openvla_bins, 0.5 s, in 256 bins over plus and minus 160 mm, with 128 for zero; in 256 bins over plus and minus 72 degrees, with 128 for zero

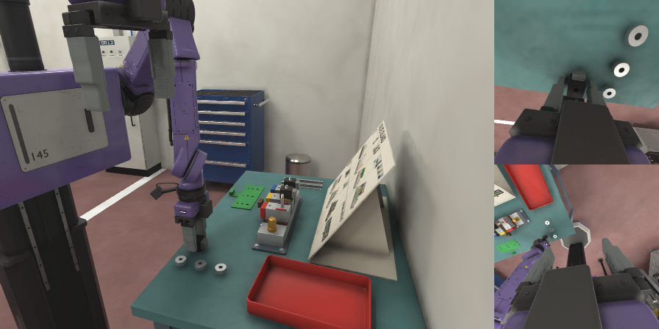R -137 -86 362, 2 94 35, -47 32 -82, 94. L -131 193 758, 2 94 35, -30 34 -89, 44. Base. Camera 468, -2 -94 -35

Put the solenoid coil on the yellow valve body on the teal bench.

128 128 128 128 128 128 255 128 115 123 128 128 128 120 128 128 128
